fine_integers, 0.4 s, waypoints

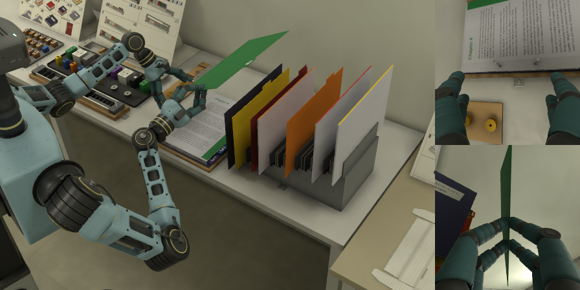R 563 -4 283, 96 14 24, -27 52 81, 0, tips 19 -4 129, 19 7 130, -19 6 130, -19 -4 130. L 635 260 95, 32 -44 -84, -94 -23 -24, 112, tips 19 66 131, 19 -66 131, -19 -66 131, -19 66 131. Base. Camera -123 -1065 1211, 42 61 -67, 79 -62 -7
56343,-431,28342,5696,12753,9516,0,1875,-352,12919,1857,684,12994,-1857,609,13036,-1857,-437,12950,63470,25993,9528,22129,-18531,8353,11170,1857,6610,13105,1857,-6605,13106,-1857,-6603,13107,-1857,6611,13103,0,0,0

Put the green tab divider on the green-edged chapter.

53765,7121,20017,8122,13196,12006,0,1866,1921,11413,1857,-2896,10239,-1857,-3003,10185,-1857,2868,10313,63461,26001,9524,22127,-18537,8351,11170,1857,6610,13105,1857,-6608,13104,-1857,-6608,13104,-1857,6613,13102,2,8,0
